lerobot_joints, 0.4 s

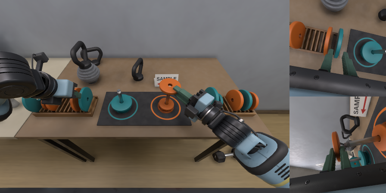R joints 44 46 -34 132 7 -23 129, 512 -122 926, 78 62 -1, -1 -1 -100, 13. L joints 91 60 -52 132 59 -95 61, 490 268 923, 50 -1 -87, -1 -100 0, 24. Torso joints 356. Base. Head 0 50. Camera 209 0 1252, 64 0 -77, 0 -100 0
{"right_j1.pos": 43.9, "right_j2.pos": 45.8, "right_j3.pos": -34.0, "right_j4.pos": 131.6, "right_j5.pos": 6.7, "right_j6.pos": -23.4, "right_j7.pos": 128.7, "right_grip.pos": 12, "left_j1.pos": 90.9, "left_j2.pos": 59.8, "left_j3.pos": -52.1, "left_j4.pos": 132.3, "left_j5.pos": 59.5, "left_j6.pos": -94.6, "left_j7.pos": 61.2, "left_grip.pos": 22, "t1.pos": 356.0, "forward.pos": 0.0, "left.pos": 0.0, "turn_left.pos": 0.0, "pan.pos": 0.0, "tilt.pos": 49.9}

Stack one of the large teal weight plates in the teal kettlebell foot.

{"right_j1.pos": 41.0, "right_j2.pos": 44.9, "right_j3.pos": -33.2, "right_j4.pos": 130.3, "right_j5.pos": 5.0, "right_j6.pos": -20.6, "right_j7.pos": 128.0, "right_grip.pos": 0, "left_j1.pos": 87.7, "left_j2.pos": 58.7, "left_j3.pos": -54.0, "left_j4.pos": 129.1, "left_j5.pos": 54.9, "left_j6.pos": -90.9, "left_j7.pos": 59.6, "left_grip.pos": 22, "t1.pos": 356.1, "forward.pos": 0.2, "left.pos": -0.1, "turn_left.pos": 0.0, "pan.pos": 0.0, "tilt.pos": 49.9}
